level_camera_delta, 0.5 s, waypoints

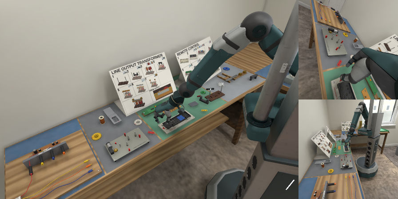R 25 698 701, -2 100 -6, -96 0 29, 17, tips 15 24 125, 15 69 126, 7 43 74. Base. Camera 785, -4 61 79, 100 6 0

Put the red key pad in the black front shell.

R501500502500500500499t500500500i500500500m500500500 B514500521
